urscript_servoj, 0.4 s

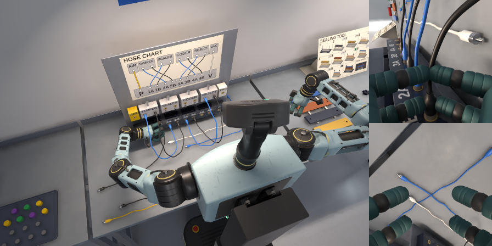R joints 80 110 -78 119 100 -84 -131, 332 -458 222, 10 12 -99, -77 64 0, 40, tips 19 -28 112, 19 28 113, -19 28 112, -19 -28 113. L joints 48 39 -65 52 140 -72 -109, 534 161 68, 3 -93 -38, 3 38 -93, 0, tips 19 5 108, 19 -7 108, -19 -11 107, -19 12 108. Torso joints 789. Base. Camera -204 256 1115, 58 -17 -80, -32 -95 -4
servoj([1.4032, 1.9197, -1.3673, 2.0708, 1.7452, -1.4690, -2.2909]) # right
rq_move(163) # right
set_thumb([0.019, -0.028, 0.112]) # right
set_index([0.019, 0.028, 0.113]) # right
set_middle([-0.019, 0.028, 0.112]) # right
set_ring([-0.019, -0.028, 0.113]) # right
servoj([0.8406, 0.6850, -1.1329, 0.9109, 2.4381, -1.2482, -1.8973]) # left
rq_move(255) # left
set_thumb([0.019, 0.005, 0.108]) # left
set_index([0.019, -0.007, 0.108]) # left
set_middle([-0.019, -0.011, 0.107]) # left
set_ring([-0.019, 0.012, 0.108]) # left
set_torso([0.789])
set_base([0.000, 0.000, 0.0000])

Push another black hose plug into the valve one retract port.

servoj([1.4018, 1.9113, -1.3675, 2.0643, 1.7435, -1.4698, -2.2891]) # right
rq_move(162) # right
set_ring([-0.019, -0.028, 0.112]) # right
servoj([0.8690, 0.6348, -1.1343, 0.8207, 2.4301, -1.2846, -1.9102]) # left
rq_move(254) # left
set_thumb([0.019, -0.005, 0.099]) # left
set_index([0.019, 0.009, 0.094]) # left
set_middle([-0.019, 0.004, 0.095]) # left
set_ring([-0.019, -0.004, 0.095]) # left
